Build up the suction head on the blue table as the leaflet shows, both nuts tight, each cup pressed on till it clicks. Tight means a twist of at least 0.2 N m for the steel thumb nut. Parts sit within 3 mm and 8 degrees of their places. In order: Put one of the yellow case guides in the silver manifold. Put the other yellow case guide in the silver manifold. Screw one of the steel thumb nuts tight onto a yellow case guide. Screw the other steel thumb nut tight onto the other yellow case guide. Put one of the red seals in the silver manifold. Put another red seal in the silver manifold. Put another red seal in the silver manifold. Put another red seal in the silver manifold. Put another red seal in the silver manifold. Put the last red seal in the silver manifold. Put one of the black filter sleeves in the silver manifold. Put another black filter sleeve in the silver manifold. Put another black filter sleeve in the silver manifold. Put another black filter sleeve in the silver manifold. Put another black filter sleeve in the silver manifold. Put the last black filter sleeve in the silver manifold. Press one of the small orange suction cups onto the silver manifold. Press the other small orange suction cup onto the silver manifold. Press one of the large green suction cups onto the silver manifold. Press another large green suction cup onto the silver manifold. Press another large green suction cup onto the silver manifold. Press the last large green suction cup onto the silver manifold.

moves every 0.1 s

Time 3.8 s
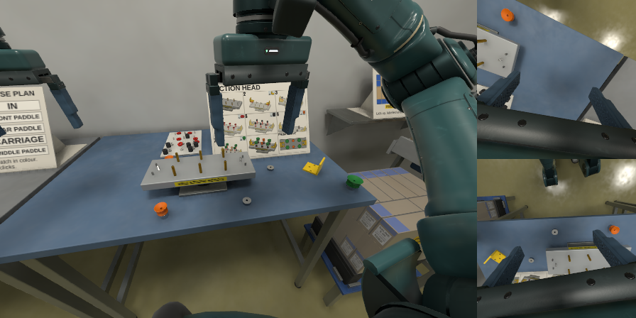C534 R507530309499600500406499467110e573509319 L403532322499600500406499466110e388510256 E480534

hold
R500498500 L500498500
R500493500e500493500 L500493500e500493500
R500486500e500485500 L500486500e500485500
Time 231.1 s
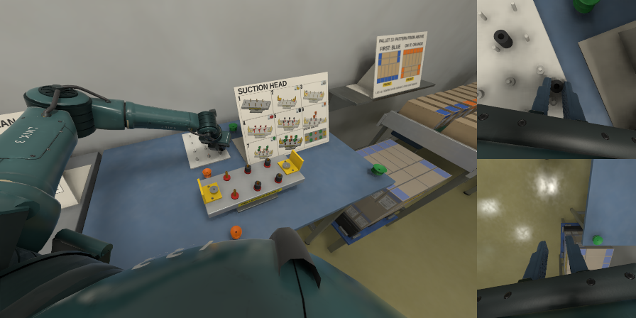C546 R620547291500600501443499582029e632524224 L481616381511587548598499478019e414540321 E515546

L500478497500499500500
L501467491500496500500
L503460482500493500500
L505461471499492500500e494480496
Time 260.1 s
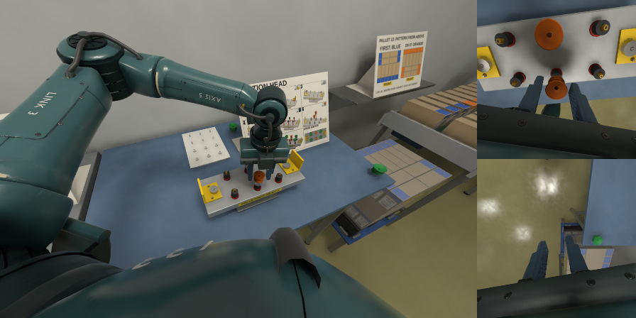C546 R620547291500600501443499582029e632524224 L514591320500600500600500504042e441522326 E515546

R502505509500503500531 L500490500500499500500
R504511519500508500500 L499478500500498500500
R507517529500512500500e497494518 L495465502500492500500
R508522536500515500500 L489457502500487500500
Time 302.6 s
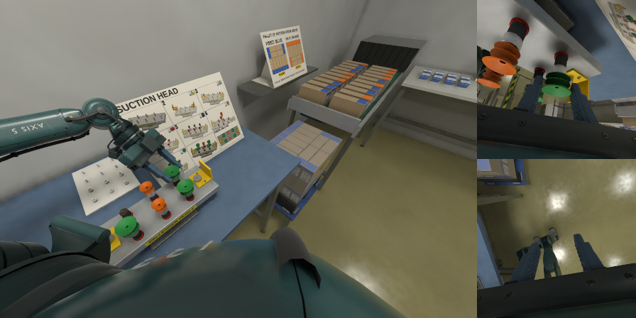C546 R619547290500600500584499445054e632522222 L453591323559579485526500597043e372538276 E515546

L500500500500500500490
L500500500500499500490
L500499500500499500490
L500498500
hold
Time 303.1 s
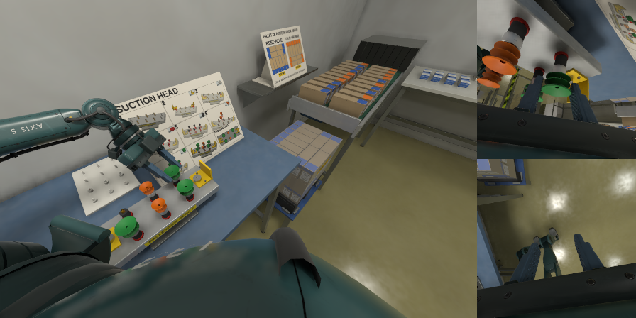C546 R619547290500600499584499445054e632522222 L453591323559579485525500597042e372538275 E515546

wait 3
L500499500
L500501500500500500514
L500501500500500500512
hold
hold
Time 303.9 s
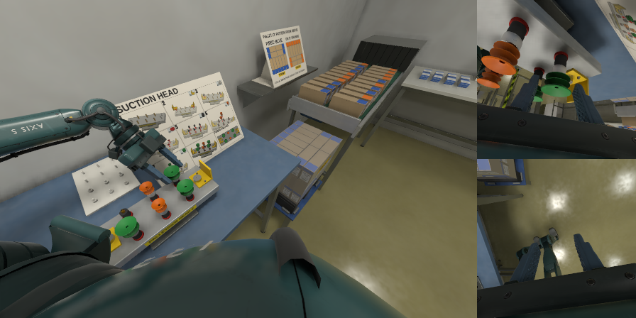C546 R619547290500600500584499445054e632522222 L453591323559579485525499597054e372538275 E515546

hold
hold
L500492500
L500483500
L500474500
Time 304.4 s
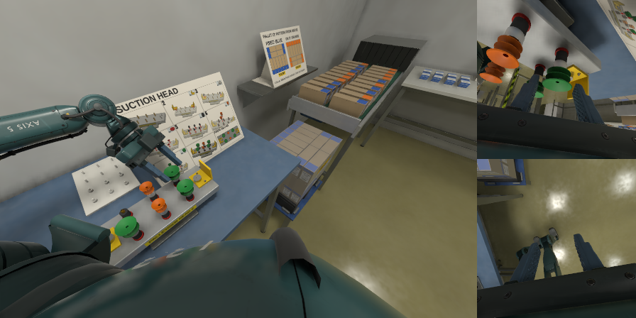C546 R619547290500600499584499445054e632522222 L453588323559579485525500597054e372538275 E515546

L500469499
L500472500
L500480500
L501489500
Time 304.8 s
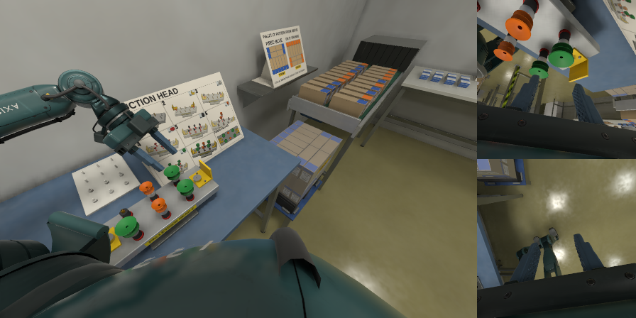C546 R619547290500600500584499445054e632522222 L453576323559579485525499597054e372537275 E515546

hold
hold
hold
B500500502
B501498506
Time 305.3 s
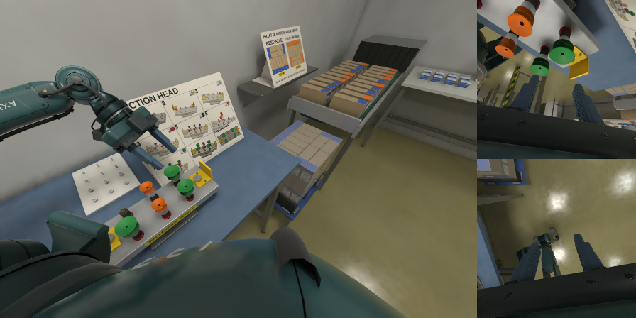C546 R619547290500600500584499445054e632522222 L453575323559579485525500597054e372537275 E515546

B501495513
B502493520
B504491526
B505488532
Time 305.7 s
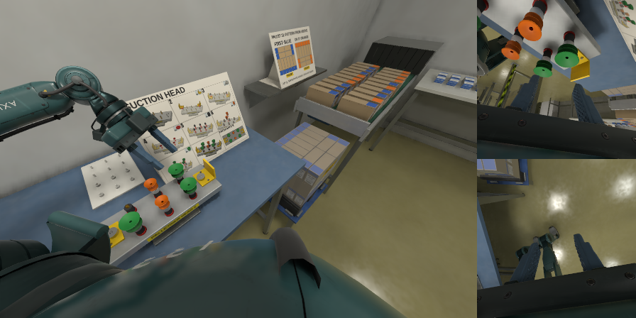C546 R619547290500600500584499445054e633522224 L453575323559579485525500597054e372537274 E515546

B505486539
B506484545
B507482551
B508480556
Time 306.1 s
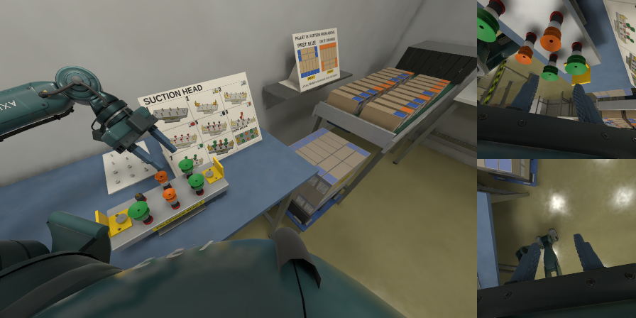C546 R619547290500600499584499445054e632522222 L453575323559579485525500597054e372537275 E515546

B509478561
B510477565
B510476569
B511474572
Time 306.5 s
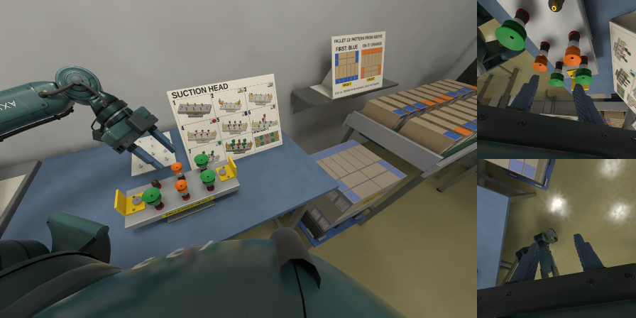C546 R619547290500600499584499445054e632522222 L453575323559579485525500597054e372537275 E515546

B511473576
B512472579
B512472580
B513471582
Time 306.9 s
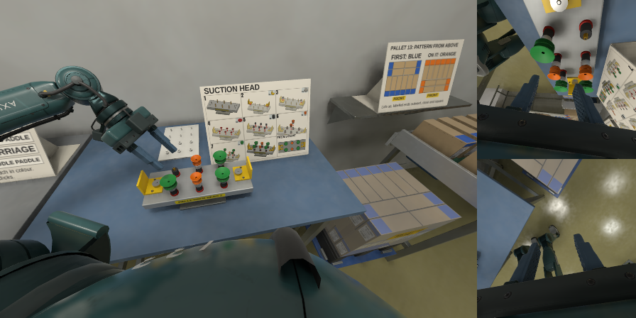C546 R619547290500600499584499445054e634522227 L453575323559579485525499597054e372537271 E515546

B513471583
B513471583
B513471584
B512471582
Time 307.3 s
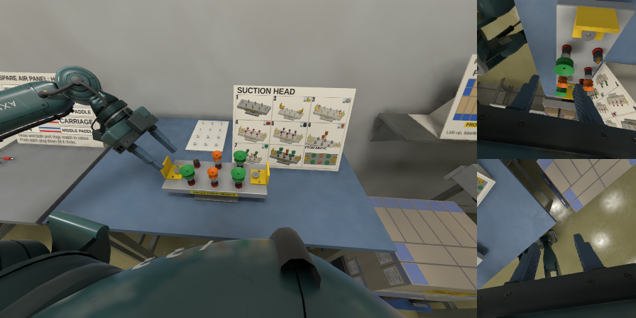C546 R619547290500600499584499445054e632522222 L453575323559579485525499597054e372537275 E515546

B512471581
B512472580
B512473577
B511474574
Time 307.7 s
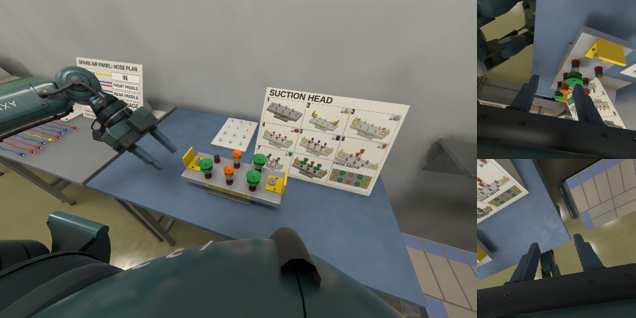C546 R619547290500600499584499445054e632522222 L453575323559579485525499597054e372537275 E515546

B510475571
B510477567
B509478562
B508480558
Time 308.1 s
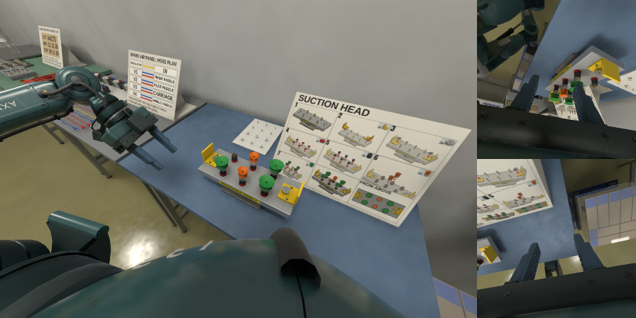C546 R619547290500600499584499445054e632522222 L453575323559579485525500597054e372537275 E515546

B508481553
B507483547
B506485542
B505487536
